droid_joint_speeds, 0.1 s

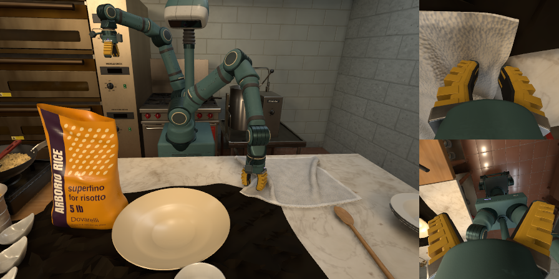R joints -44 19 6 77 -15 100 49, 390 48 448, 0 0 -100, 0 -100 0, 87. L joints -1 -41 -111 107 -43 43 -43, -228 559 16, 0 1 -100, 76 -65 -1, 33. Torso joints 128. Camera 5 1302 490, -8 -93 -36, -100 8 2

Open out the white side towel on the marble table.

[0.00, -0.02, 0.00, 0.02, 0.00, 0.00, 0.01, 0.00, 0.03, -0.01, 0.00, 0.01, 0.02, 0.00, 0.00, 0.76, 0.000]
